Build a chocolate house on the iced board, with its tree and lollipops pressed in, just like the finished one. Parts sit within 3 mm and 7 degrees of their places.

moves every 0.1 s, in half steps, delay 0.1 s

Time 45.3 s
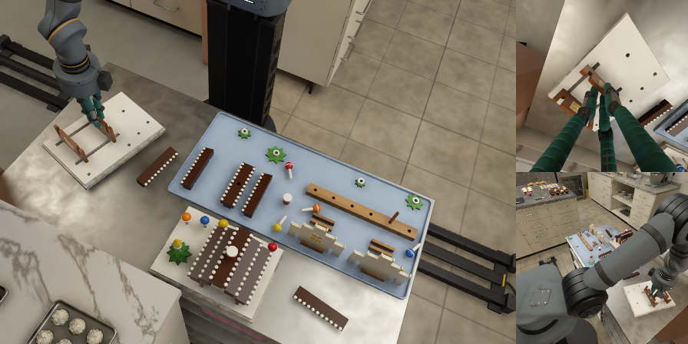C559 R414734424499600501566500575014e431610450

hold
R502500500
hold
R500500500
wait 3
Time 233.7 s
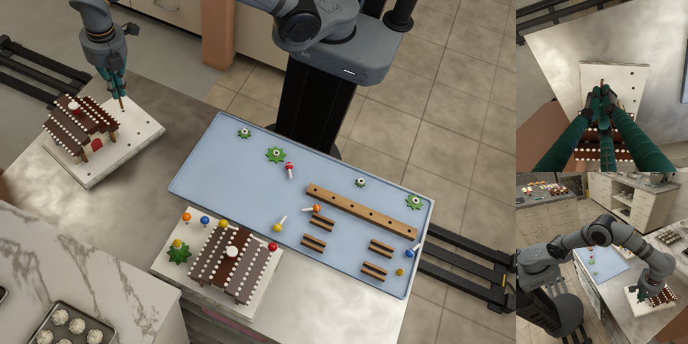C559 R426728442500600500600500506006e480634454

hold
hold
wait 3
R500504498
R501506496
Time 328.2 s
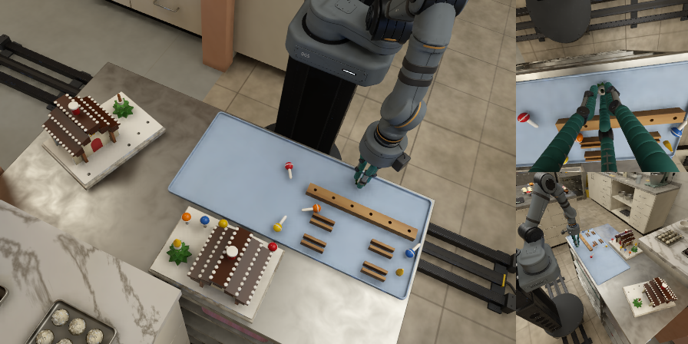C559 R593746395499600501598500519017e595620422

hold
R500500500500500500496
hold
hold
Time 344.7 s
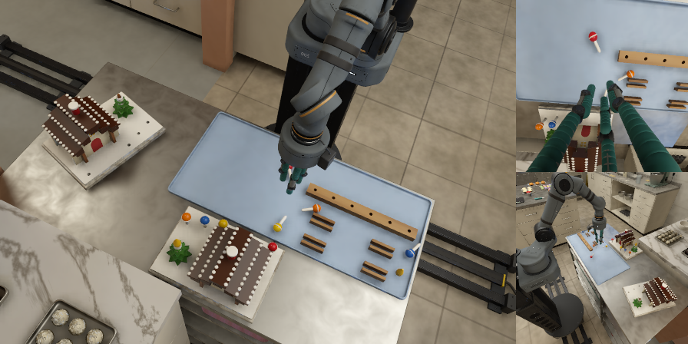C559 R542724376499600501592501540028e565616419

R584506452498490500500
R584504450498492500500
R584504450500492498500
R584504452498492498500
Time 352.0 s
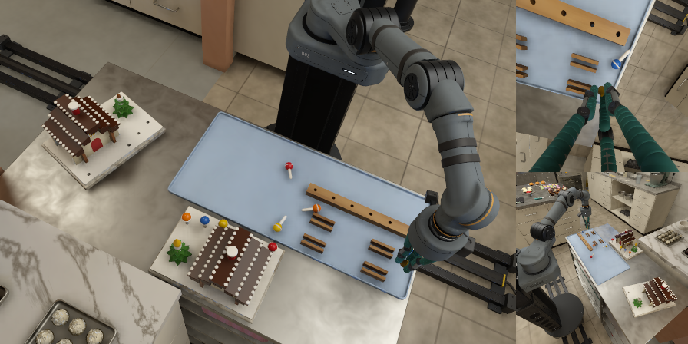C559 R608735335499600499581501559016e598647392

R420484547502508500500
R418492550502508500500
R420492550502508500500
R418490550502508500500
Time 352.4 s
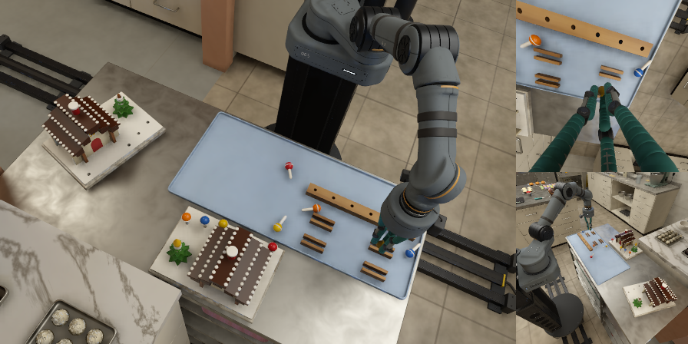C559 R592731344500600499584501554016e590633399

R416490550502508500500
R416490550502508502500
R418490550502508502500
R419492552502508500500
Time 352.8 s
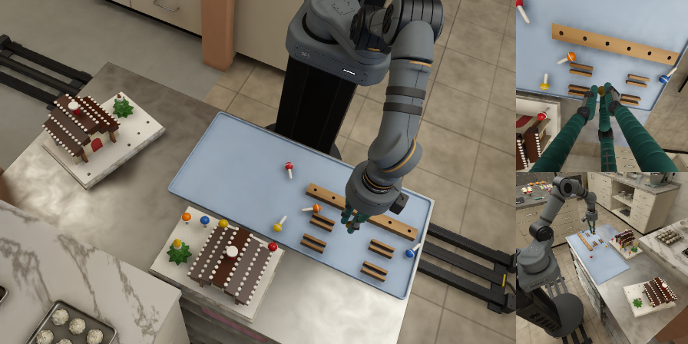C559 R574729355500600499587501549016e581625406

R417494552502506500500
R416492550502508500500
R418490548502508500500
R418488548502508500500e462490528
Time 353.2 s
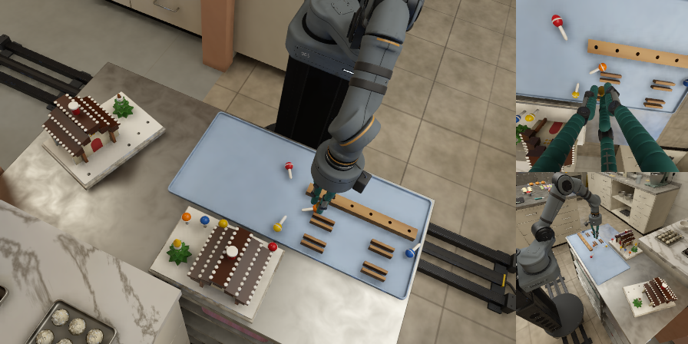C559 R556727366500600499590500544016e571619413

R416490550502508500500
R416492550502508502500
R414494549502508502500
R414492549502508500500
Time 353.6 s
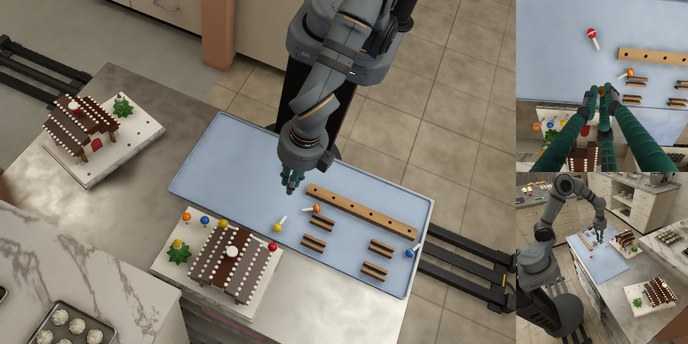C559 R535724378499600500593501538016e560616420

R415490552500508500500
R417490552500508500500
R417492552502508500500
R418496550502508500500
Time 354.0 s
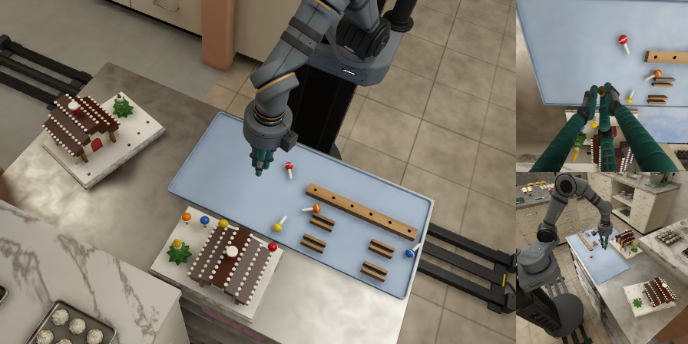C559 R517722389500600500595500532016e549615425

R418496548500508500500
R418494550500508502500
R417492552500508502500
R417490552502508500500
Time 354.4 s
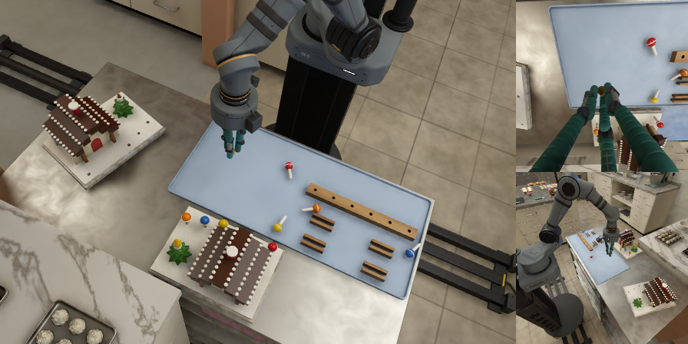C559 R499721400499600500596501527016e538615430

R416490550502508500500
R414492549500508502500
R416492550500508502500
R418490550500508500500e445516521
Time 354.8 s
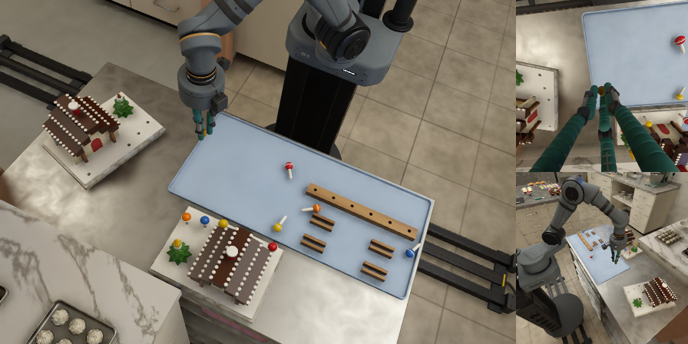C559 R483719410499600500598500522016e528616434

R418488550500506500500
R415488552500508502500
R413490551500508502500
R415490552500508500500
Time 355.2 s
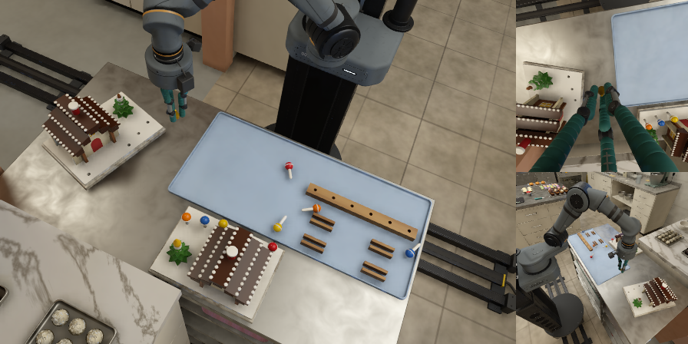C559 R463717422499600500599501515016e512620440

R417490552500508500500
R417492552500508502500
R415494552500508502500
R416496550500506502500
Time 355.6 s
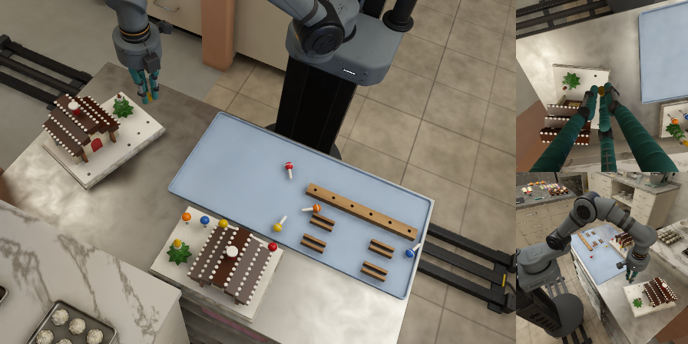C559 R445715434500600501600500509016e498625447

R419504544500506502500
R433522535
R449540523
R472540511
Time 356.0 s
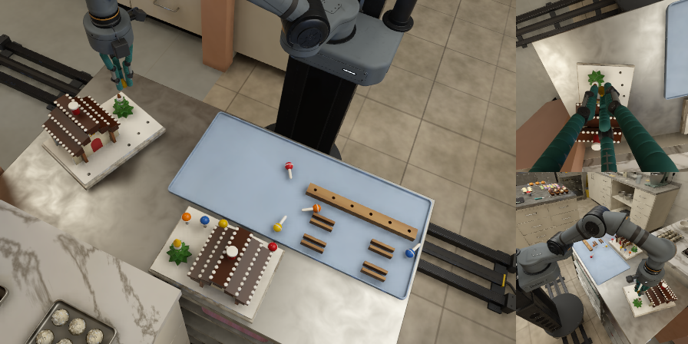C559 R429717443500600501600500506016e484633452

R491530503
R500514498
hold
hold
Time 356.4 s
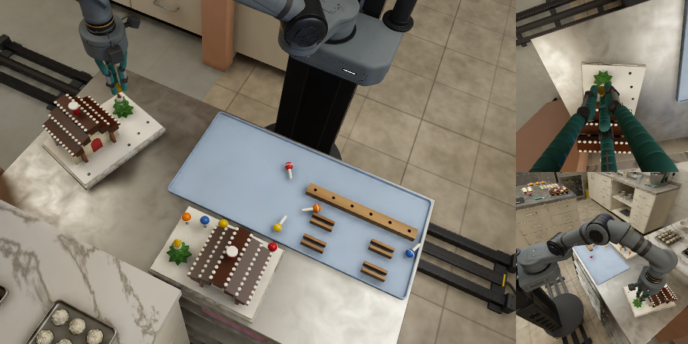C559 R427723443499600501600501506016e484635452

hold
hold
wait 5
R501500496
R499502492
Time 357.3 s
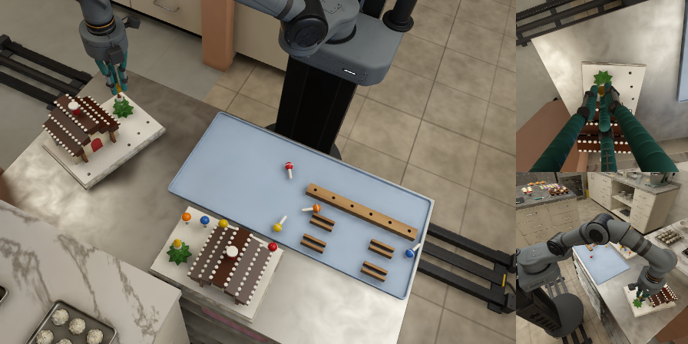C559 R426723443499600501600501506016e484635452

R497504491
R497506493
R499504496
hold
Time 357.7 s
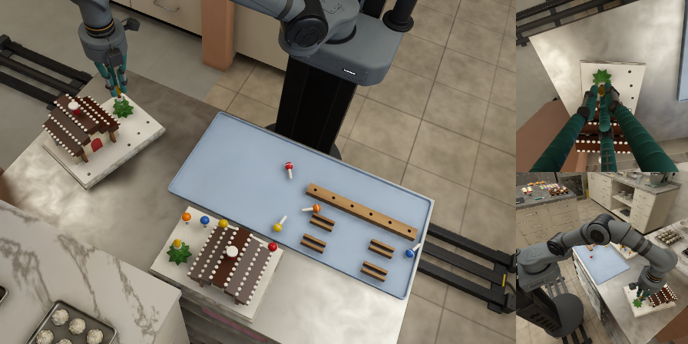C559 R426724442499600501600501506016e483635451

hold
hold
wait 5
R498502502
R498504502
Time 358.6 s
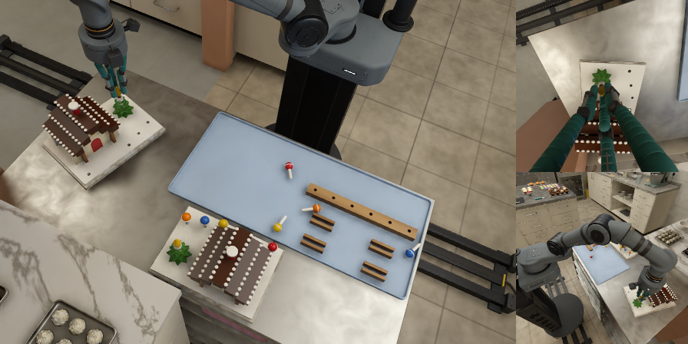C559 R426724442499600501600501506016e483636451

R498506502498500498500
R500506502
hold
R500502500
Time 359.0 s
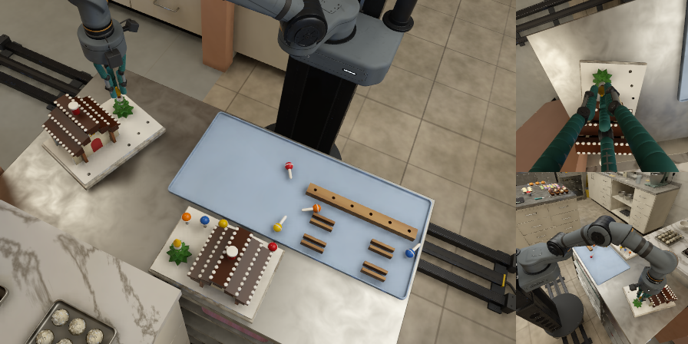C559 R426725442500600500600500506016e482636452

hold
hold
hold
hold
hold
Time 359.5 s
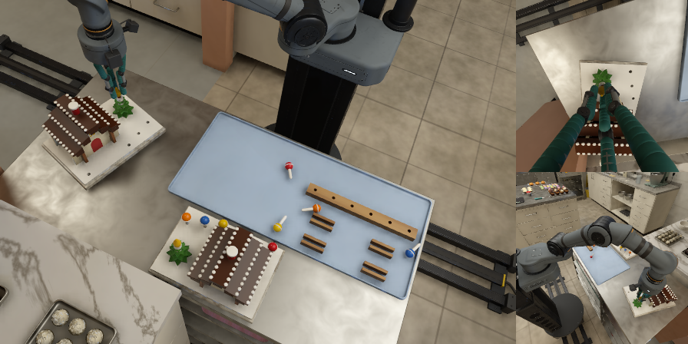C559 R426725442500600500600500506016e482637452

hold
hold
hold
R502502500
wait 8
R500504500
R500508500
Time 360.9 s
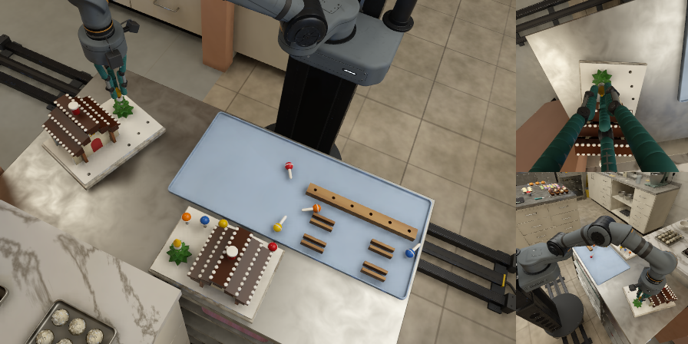C559 R426725442500600500600500506016e482636452

R500510500
R500510500e503512496
R500510500
hold
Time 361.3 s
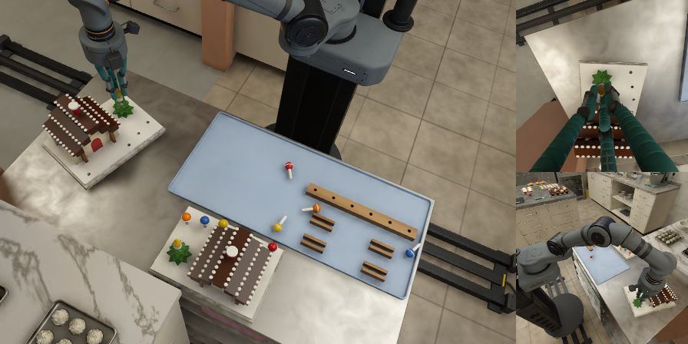C559 R426726442500600500600500506016e482638451

hold
hold
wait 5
R500506500
hold
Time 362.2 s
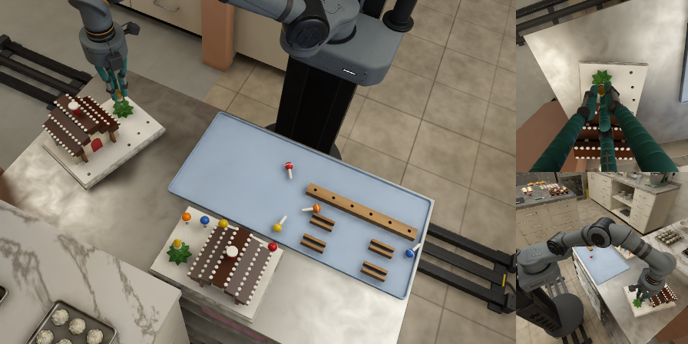C559 R426727442500600500600500506016e482638451

R500508500
R500508500
R500508500
R500508500500500500500
R498504500
R498502500
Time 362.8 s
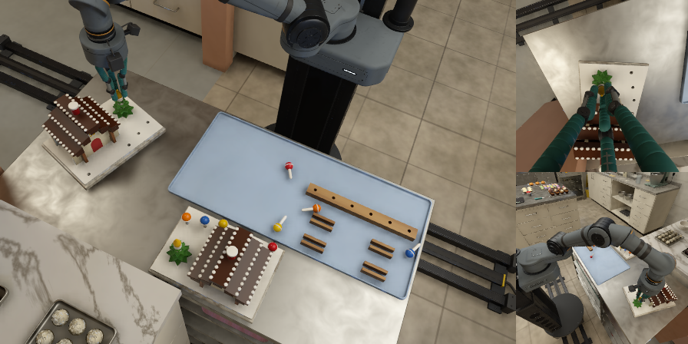C559 R426727442500600500600500506016e482638451

R498500500
hold
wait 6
R500500500500500500514
R500500500500500500513
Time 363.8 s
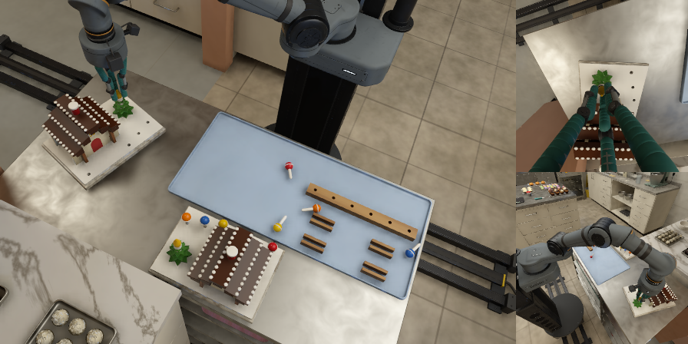C559 R426727442500600500600500506016e482638451

hold
hold
hold
hold
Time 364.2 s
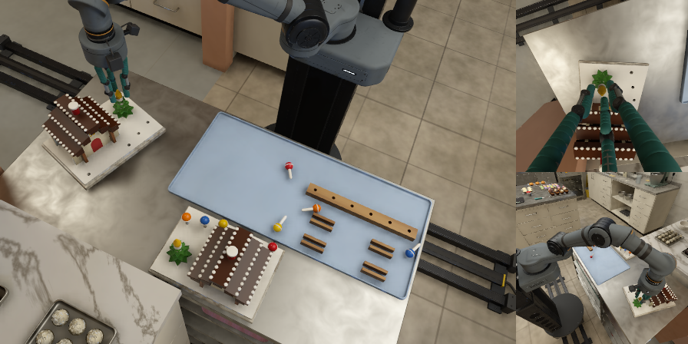C559 R426727442500600500600500506029e482638451

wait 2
R500490500
R500476500
R502452498
R509438496500502500500
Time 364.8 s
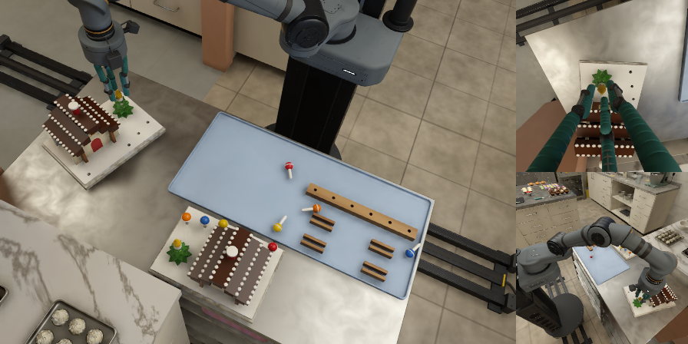C559 R426724442500600500600500506029e483636452

R531448485500512500500
R558466474500522498500
R577482459502528498500
R587494455503532496500
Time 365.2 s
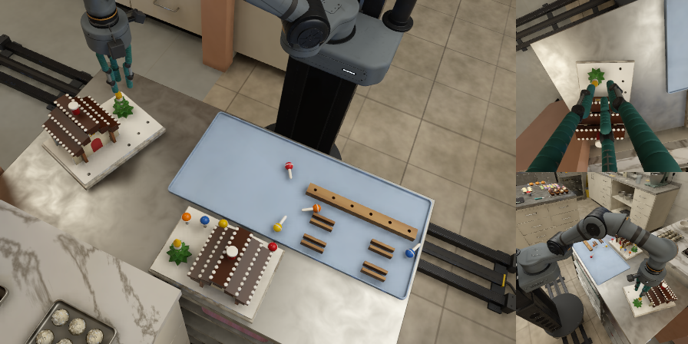C559 R434714438500600500600500495029e493628448

R590498453503532496500
R586496453503532496500
R588498451503534496500
R590500451503534496500
